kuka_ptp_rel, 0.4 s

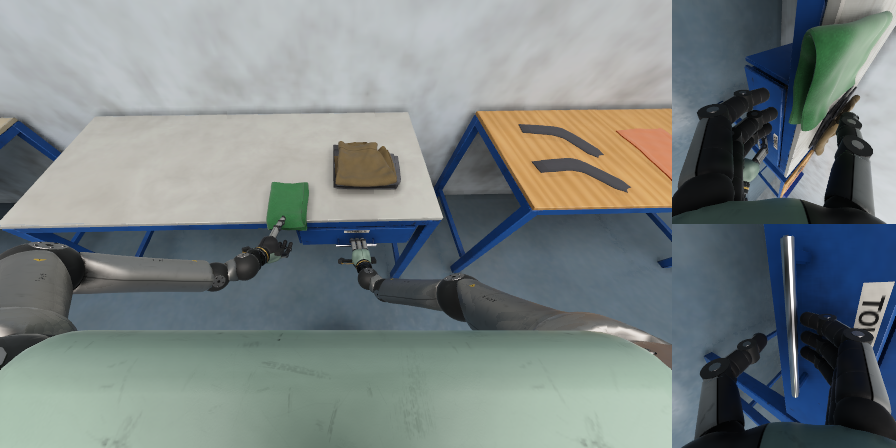R joints 32 11 -110 43 33 -30 91, 568 -90 648, 81 10 -58, 58 1 82, 39, tips 0 -29 145, 23 27 147, 0 27 147, -23 27 146. L joints 51 51 -117 101 26 -34 -93, 524 199 811, 72 -26 -64, 67 0 75, 75, tips 0 78 144, 23 -25 147, 0 -15 147, -23 -21 147. Torso joints 851. Base. Head 0 58. Camera 123 1 1563, 53 0 -85, 0 -100 0

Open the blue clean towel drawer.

R: PTP_REL {A1 0.58, A2 0.69, A3 0.31, A4 1.60, A5 -0.22, A6 -0.59, A7 -0.57}
R: GRIP(23.5)
R: SET_thumb({thumb_x 0.0, thumb_y 4.1, thumb_z 0.0})
R: SET_index({index_x 0.0, index_y -4.5, index_z 0.0})
R: SET_middle({middle_x 0.0, middle_y -5.2, middle_z 0.0})
R: SET_ring({ring_x 0.0, ring_y -4.1, ring_z 0.0})
L: GRIP(75.0)
